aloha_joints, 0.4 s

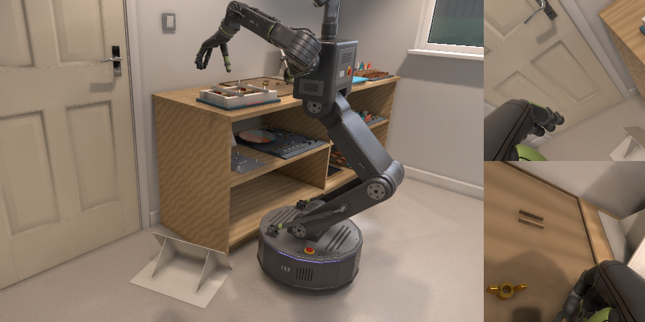R joints 90 77 -101 69 70 -49 43, 505 -638 831, 0 0 -100, 77 -64 0, 7, tips 17 30 106, 18 61 108, 6 43 73, -10 40 65, -21 39 59. L joints 67 121 -39 126 109 -71 14, 282 431 1057, 0 0 -100, -100 0 0, 96, tips 15 12 123, 21 -106 124, 4 -106 125, -13 -107 122, -28 -104 102. Torso joints 325. Base. Camera -586 1580 1254, 50 -78 -37, -83 -55 3
[1.170, 2.110, -0.675, 2.193, 1.911, -1.248, 0.252, 1.00, 0.015, 0.012, 0.123, 0.021, -0.106, 0.124, 0.004, -0.106, 0.125, -0.013, -0.107, 0.122, -0.028, -0.104, 0.102, 1.563, 1.338, -1.758, 1.204, 1.214, -0.863, 0.743, 0.08, 0.017, 0.030, 0.106, 0.018, 0.061, 0.108, 0.006, 0.043, 0.073, -0.010, 0.040, 0.065, -0.021, 0.039, 0.059, 0.325, 0.000, 0.000, 0.000]

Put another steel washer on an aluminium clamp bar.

[1.169, 2.110, -0.675, 2.193, 1.911, -1.248, 0.253, 1.00, 0.015, 0.012, 0.123, 0.021, -0.106, 0.124, 0.004, -0.106, 0.125, -0.013, -0.107, 0.122, -0.028, -0.104, 0.102, 1.562, 1.337, -1.758, 1.203, 1.214, -0.863, 0.743, 0.00, 0.018, 0.033, 0.105, 0.019, 0.058, 0.106, 0.007, 0.043, 0.069, -0.010, 0.040, 0.061, -0.021, 0.039, 0.055, 0.325, 0.000, 0.000, 0.000]
